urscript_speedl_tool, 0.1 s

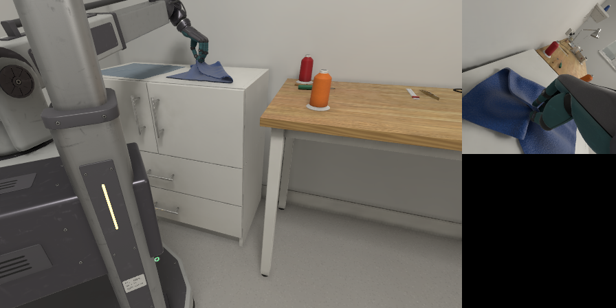R -136 157 1166, 0 100 -1, 98 0 -18, 4, tips 15 35 123, 22 54 121, 3 52 124, -13 48 119, -27 54 107. Camera 1013, 0 49 87, 100 1 0

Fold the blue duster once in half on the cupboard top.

speedl(in_tool([0.001, -0.001, 0.011, 0.00, 0.00, 0.00]), a=5)
rq_move(255)
set_thumb([0.000, 0.000, 0.000])
set_index([-0.008, -0.025, -0.014])
set_middle([0.000, 0.000, 0.000])
set_ring([0.000, 0.000, 0.000])
set_little([-0.001, 0.007, 0.010])
